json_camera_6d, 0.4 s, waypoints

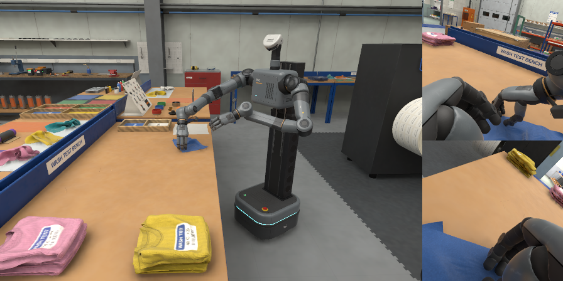R -163 39 1597, -1 96 28, 1 28 -96, 11, tips 18 38 120, 25 63 123, 6 67 123, -14 67 121. L 17 -97 1601, -65 45 61, 59 -20 78, 31, tips 17 -23 124, 26 -71 125, 6 -71 125, -15 -71 121. Base. Camera 606, 1 -94 -35
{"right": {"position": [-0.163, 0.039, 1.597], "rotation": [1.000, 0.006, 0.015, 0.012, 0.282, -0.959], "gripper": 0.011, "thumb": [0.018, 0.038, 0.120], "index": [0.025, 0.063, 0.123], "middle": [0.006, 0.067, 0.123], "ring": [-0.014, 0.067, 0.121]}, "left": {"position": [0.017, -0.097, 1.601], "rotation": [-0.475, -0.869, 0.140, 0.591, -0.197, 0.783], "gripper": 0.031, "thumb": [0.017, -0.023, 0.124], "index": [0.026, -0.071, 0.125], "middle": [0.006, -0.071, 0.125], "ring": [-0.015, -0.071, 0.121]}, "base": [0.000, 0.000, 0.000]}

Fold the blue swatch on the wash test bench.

{"right": {"position": [-0.163, 0.041, 1.595], "rotation": [1.000, -0.001, 0.012, 0.012, 0.248, -0.969], "gripper": 0.000, "thumb": [0.018, 0.042, 0.120], "index": [0.025, 0.057, 0.122], "middle": [0.006, 0.061, 0.124], "ring": [-0.014, 0.061, 0.121]}, "left": {"position": [0.017, -0.097, 1.601], "rotation": [-0.475, -0.869, 0.140, 0.591, -0.197, 0.782], "gripper": 0.031, "thumb": [0.017, -0.023, 0.124], "index": [0.026, -0.071, 0.125], "middle": [0.006, -0.071, 0.125], "ring": [-0.015, -0.071, 0.121]}, "base": [0.000, 0.000, 0.000]}
